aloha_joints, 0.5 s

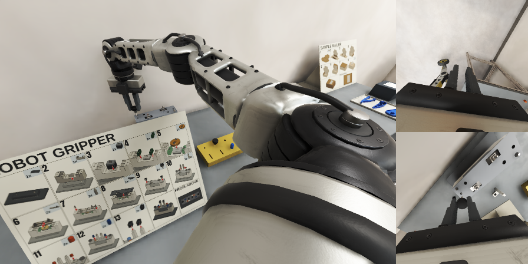R joints 95 30 -107 35 -75 85 -118, 603 -361 164, -1 0 -100, -86 -51 0, 23. L joints 109 84 -99 92 -88 101 -106, 380 500 232, -1 0 -100, 92 -40 -1, 18. Torso joints 472. Base. Head -55 41. Camera 89 -68 503, 43 -62 -66, -82 -57 0
[1.911, 1.473, -1.729, 1.602, -1.533, 1.756, -1.851, 0.16, 1.655, 0.532, -1.870, 0.603, -1.317, 1.492, -2.060, 0.21, 0.472, 0.000, 0.000, 0.000, -0.959, 0.721]

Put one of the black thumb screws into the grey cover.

[1.911, 1.473, -1.729, 1.602, -1.532, 1.756, -1.851, 0.16, 1.630, 0.518, -1.866, 0.569, -1.319, 1.472, -2.094, 0.00, 0.472, 0.000, 0.000, -0.001, -0.958, 0.721]
